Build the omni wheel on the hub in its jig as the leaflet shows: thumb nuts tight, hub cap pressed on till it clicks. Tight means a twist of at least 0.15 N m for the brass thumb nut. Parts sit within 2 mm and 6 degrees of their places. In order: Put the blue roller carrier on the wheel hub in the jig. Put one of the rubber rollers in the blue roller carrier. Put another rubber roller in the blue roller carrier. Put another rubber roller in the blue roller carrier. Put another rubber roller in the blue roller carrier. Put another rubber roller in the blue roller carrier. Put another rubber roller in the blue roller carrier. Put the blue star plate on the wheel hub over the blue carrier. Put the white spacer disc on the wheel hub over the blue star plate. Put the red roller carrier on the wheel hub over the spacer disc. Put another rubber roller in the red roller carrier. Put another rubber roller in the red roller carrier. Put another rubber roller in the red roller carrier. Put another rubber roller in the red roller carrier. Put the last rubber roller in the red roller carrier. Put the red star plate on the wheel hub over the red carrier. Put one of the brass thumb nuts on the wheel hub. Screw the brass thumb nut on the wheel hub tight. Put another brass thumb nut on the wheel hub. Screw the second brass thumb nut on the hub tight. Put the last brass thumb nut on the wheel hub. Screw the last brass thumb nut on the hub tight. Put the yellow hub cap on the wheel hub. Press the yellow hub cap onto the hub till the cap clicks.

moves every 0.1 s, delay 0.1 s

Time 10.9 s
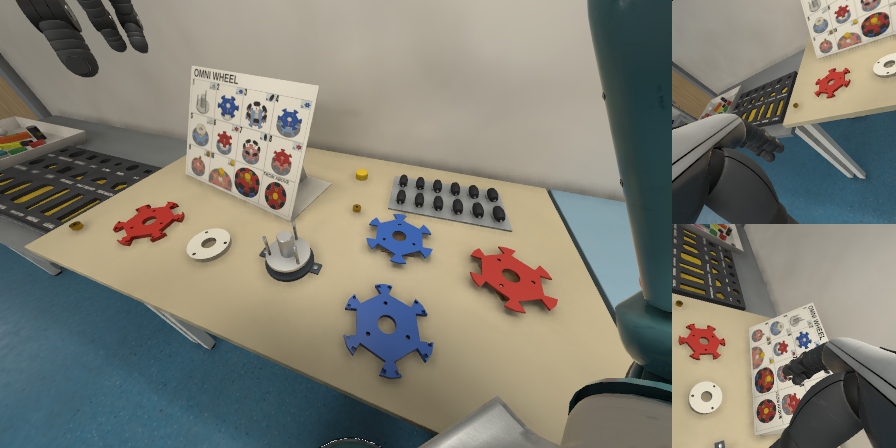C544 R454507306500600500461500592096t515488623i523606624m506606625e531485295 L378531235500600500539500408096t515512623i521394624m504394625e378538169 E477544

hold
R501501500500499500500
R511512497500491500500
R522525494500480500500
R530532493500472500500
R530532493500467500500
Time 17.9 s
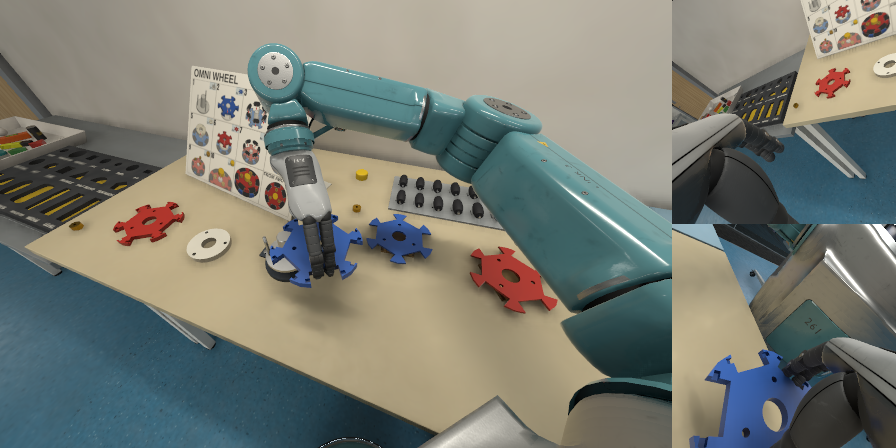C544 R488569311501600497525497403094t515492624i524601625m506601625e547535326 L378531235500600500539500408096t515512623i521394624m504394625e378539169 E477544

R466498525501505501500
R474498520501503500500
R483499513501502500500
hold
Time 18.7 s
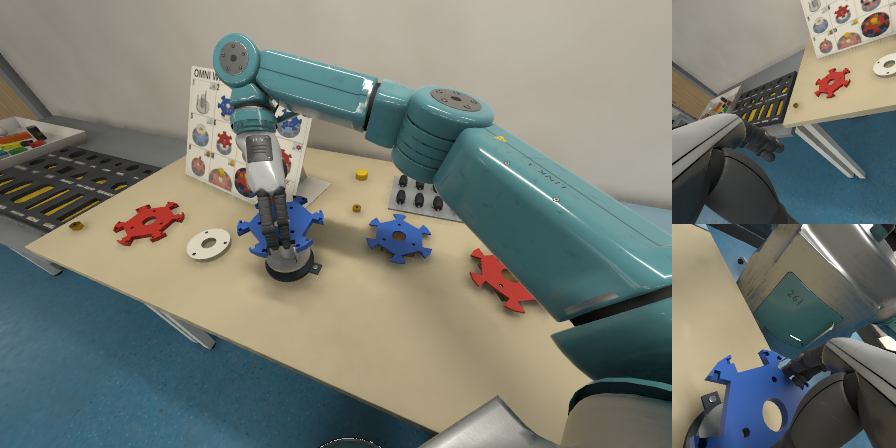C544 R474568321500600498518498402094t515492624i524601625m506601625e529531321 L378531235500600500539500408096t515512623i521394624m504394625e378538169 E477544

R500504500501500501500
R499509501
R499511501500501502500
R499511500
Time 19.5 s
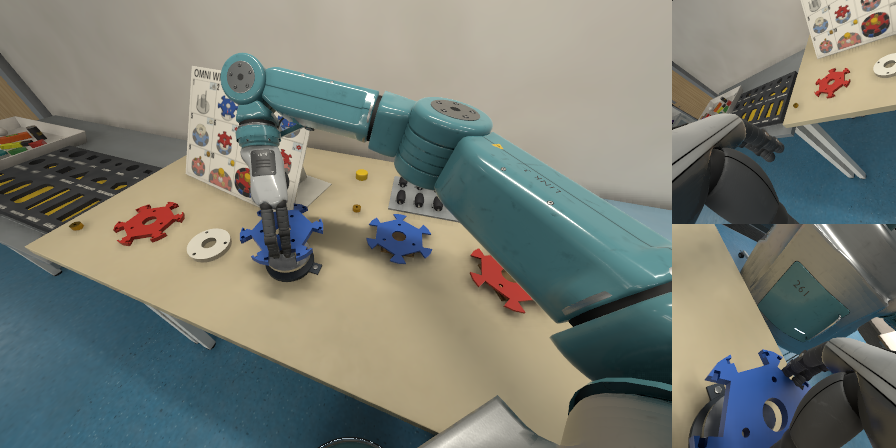C544 R474573322498600499517499401094t515492624i524601625m506601625e531535322 L378531235500600500539500408096t515512623i521394624m504394625e378539169 E477544

R500503500
R500503500
R500504500
R500504500
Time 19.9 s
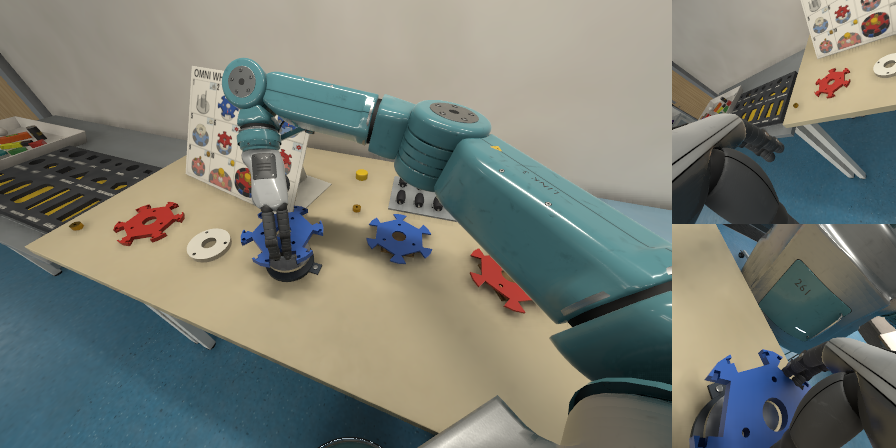C544 R474575322498600499517499401094t515492624i524601625m506601625e531535322 L378531235500600500539500408096t515512623i521394624m504394625e378539169 E477544

R500505500
R500504500
R500503500
hold
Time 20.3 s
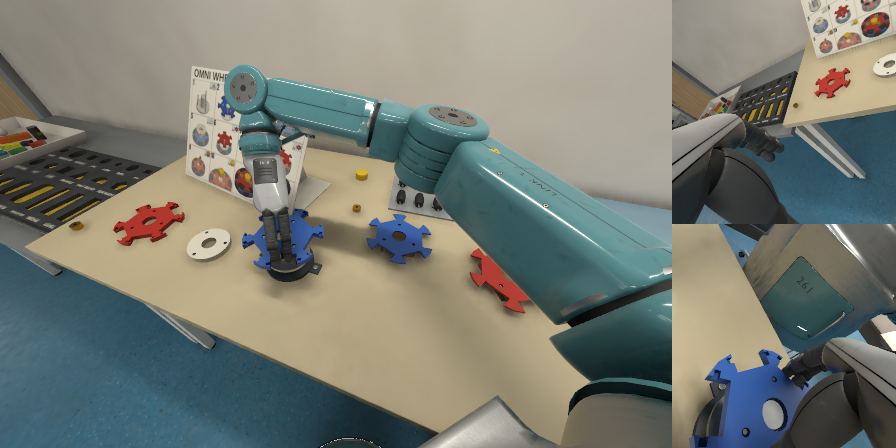C544 R474577322498600499517499401094t515492624i524601625m506601625e531536322 L378531235500600500539500408096t515512623i521394624m504394625e378538169 E477544

hold
hold
R500505500
R500511500e502502501
R500515500
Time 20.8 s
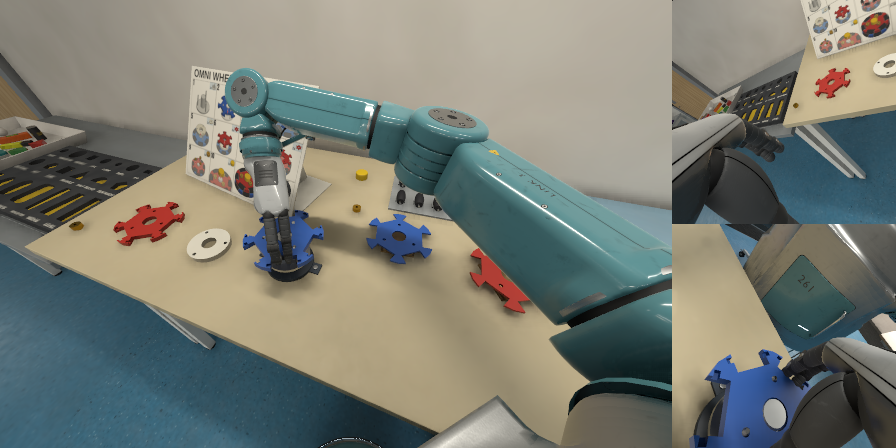C544 R474578322498600499517499401094t515492624i524601625m506601625e531537322 L378531235500600500539500408096t515512623i521394624m504394625e378538169 E477544

R500514500
R500514500
R500513500
R500511500t499522503i500487502
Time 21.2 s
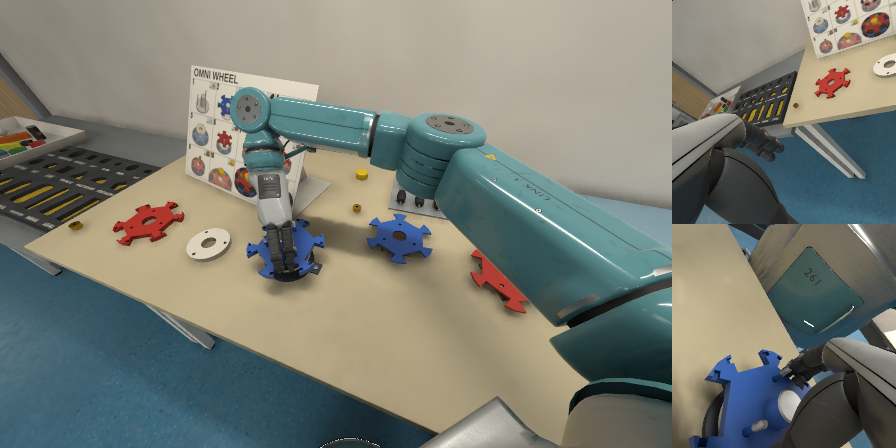C544 R474584322498600499517499401094t515492624i524601625m506601625e532539323 L378531235500600500539500408096t515512623i521394624m504394625e378538169 E477544

R500508500
hold
hold
hold
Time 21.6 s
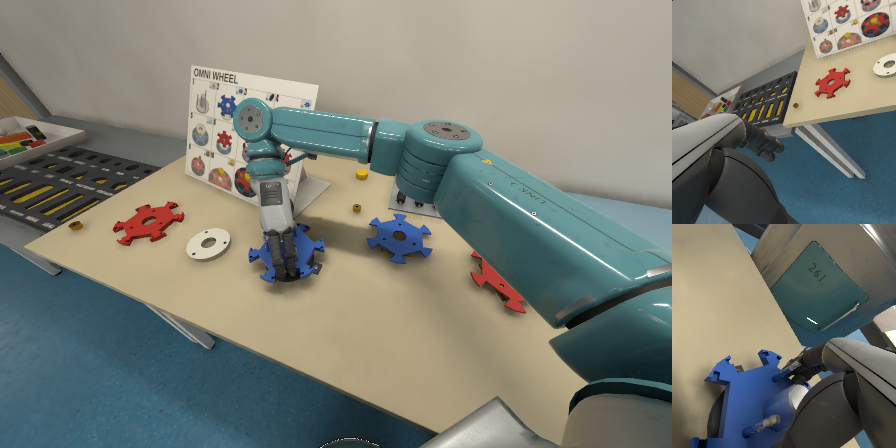C544 R474587322498600499517499401095t514491624i525601625m506601625e532541323 L378531235500600500539500408096t515512623i521394624m504394625e378538169 E477544

Rt500511502i500494501m500495500
R500499500t500499500i499500500m500499500
Ri500501500m500501500
R500498500t500499500i500502500m500502500
R500498500t500499499m500502500
R500497500t500498499i500502500m500503500
R500493500t500497499i500503499
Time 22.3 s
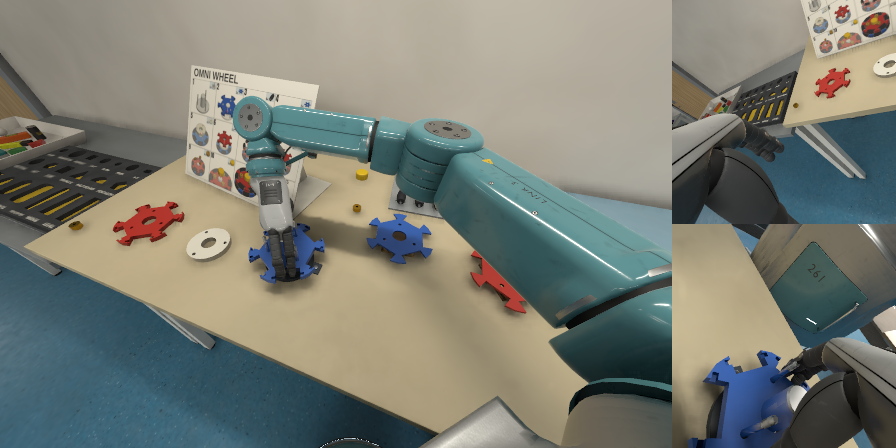C544 R474586321498600499517499401096t515489623i524603625m506603625e532541323 L378531235500600500539500408096t515512623i521394624m504394625e378538169 E477544

R500488500m500502500
R500482500t501500500
R501477500m500501500
R501472500i500504499e499483498
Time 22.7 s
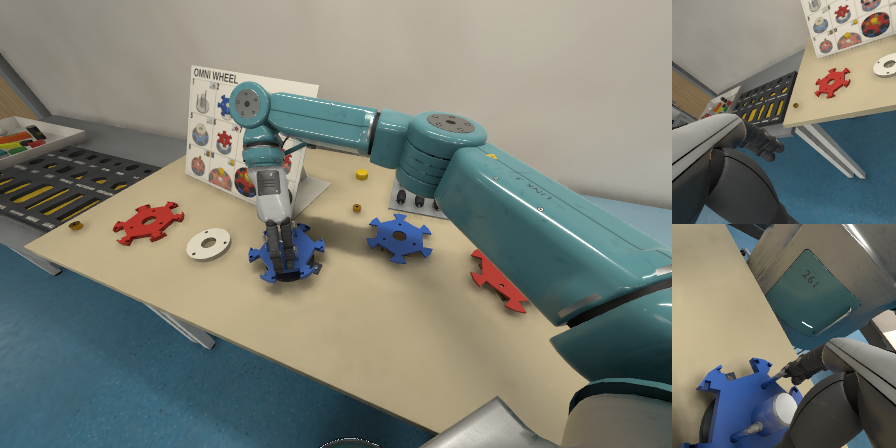C544 R474580322498600499517499401096t515487623i524602625m507606625e532539323 L378531235500600500539500408096t515512623i521394624m504394625e378538169 E477544

R500471501
R500481500
R500493500
hold
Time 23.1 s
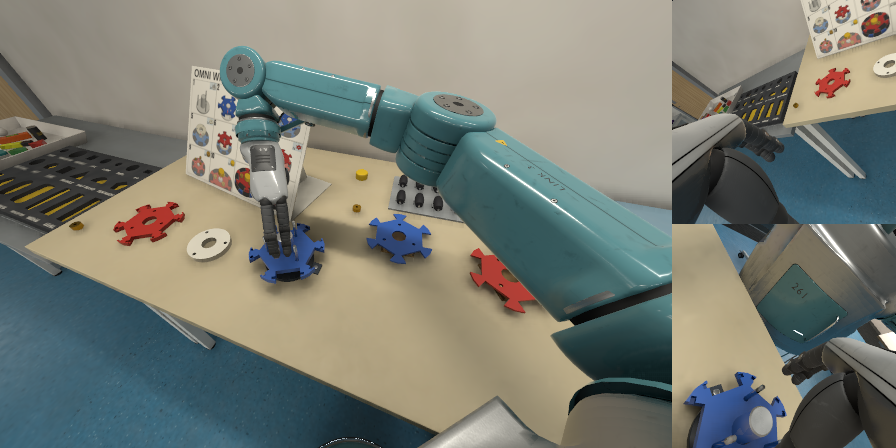C544 R474571322498600499517499401096t515488623i524606624m507606625e531533322 L378531235500600500539500408096t515512623i521394624m504394625e378539169 E477544

hold
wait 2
R514498511501508500500t500512502i500492501m500495500
R529496521502517500500t500517502i500486501m500489500
R539496529502526500500t500516501i500486501m500488500e553498510
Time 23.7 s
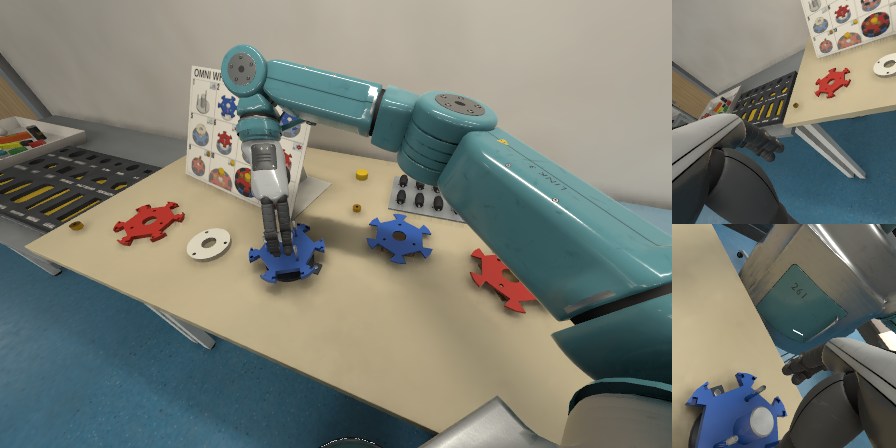C544 R474571322498600499516499401096t515488623i524606624m507606625e534533323 L378531235500600500539500408096t515512623i521394624m504394625e378538169 E477544

R540498530502532500500t500512500i500488500m500488500e557498507
R539500529502535499500t500511500i500488500m500488500e557499503
R537502527502535499500t500514500i500489500m500488500e553501499
R534504527502535499500t500514500i500488500m500488500e549502495
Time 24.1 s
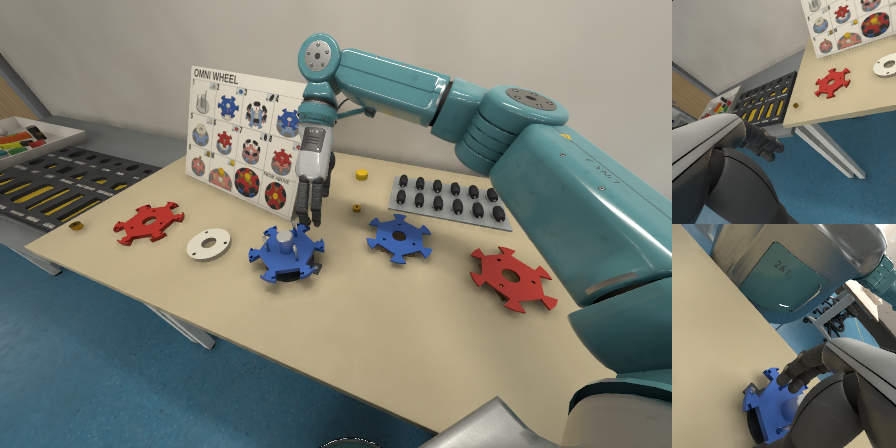C544 R490570334499600503477503403068t515507624i524588626m506592625e556532326 L378531235500600500539500408096t515512623i521394624m504394625e378539169 E477544

R533505526502535499500t500510500i500488500m500488500e545502493
R532507524501535498500t500502500i500495500m500488500e543502490
R532507524501535498500t500502500i500495500m500495500
R532507525501534498500t500499500i500499500m500499500
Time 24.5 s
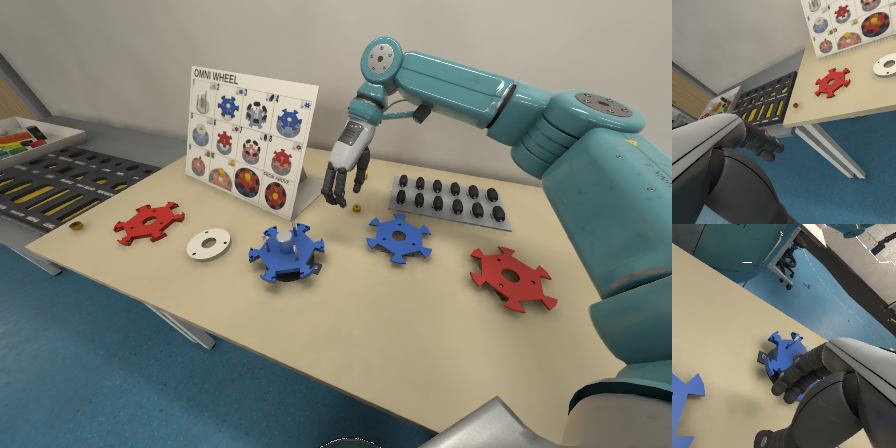C544 R506572346504600506428507431037t515521625i524572626m506574626e576533323 L378531235500600500539500408096t515512623i521394624m504394625e378538169 E477544

R532508526501534498500t500505499i499495499m500499499
R533509526500535497500t500501500i500499500m500497500
R535509527500535497500t500504499i500497499m500497499e527500486
R537508529500534498500t500509498i500495499m500495499e523499487
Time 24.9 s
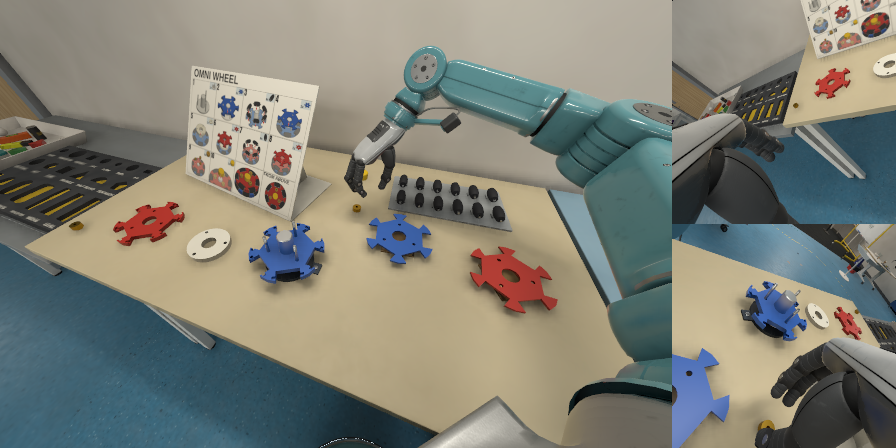C544 R518575356509600504406509468033t515523624i524570625m506572625e589535318 L378531235500600500539500408096t515512623i521394624m504394625e378538169 E477544

R538508530500532498500t499500500i500501500m500499500e519499488
R535508527500526498500t500498501m500501501e513501492
R528507521500519498500
R516504513500510499500
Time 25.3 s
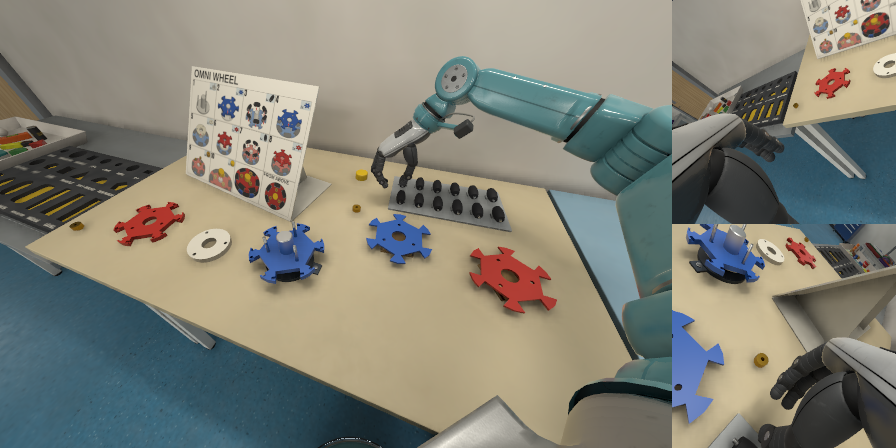C544 R535579369513599497403513519028t515526624i524569625m506569625e597535314 L378531235500600500539500408096t515512623i521394624m504394625e378539169 E477544

Rt500499500
hold
hold
hold
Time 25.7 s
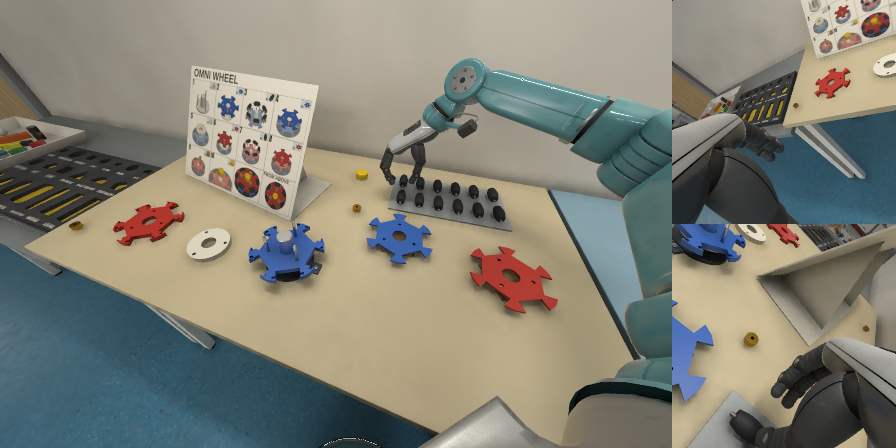C544 R539579372513599496405514528031t515524624i524570625m506570625e598535313 L378531235500600500539500408096t515512623i521394624m504394625e378538169 E477544

hold
hold
R499500500
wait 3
R502511499
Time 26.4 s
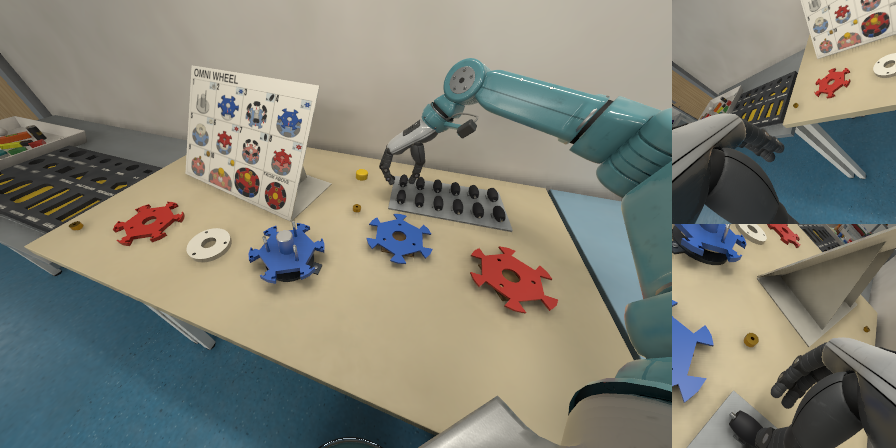C544 R539580372513599496405514527032t515523624i524570625m506570625e598535313 L378531235500600500539500408096t515512623i521394624m504394625e378538169 E477544

R504521499501501500500
R505524499
R503521499500500500500
R502517499
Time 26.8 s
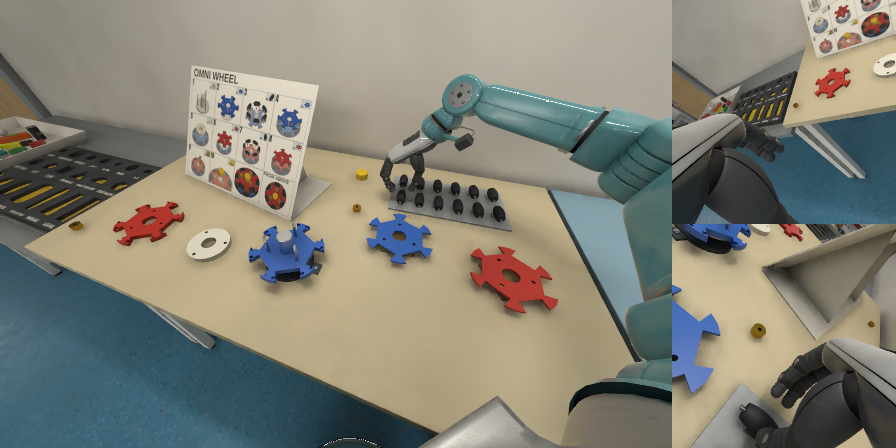C544 R540586372513599497405513528032t515523624i524570625m506570625e599537312 L378531235500600500539500408096t515512623i521394624m504394625e378538169 E477544

R502513500
R502508500
hold
hold
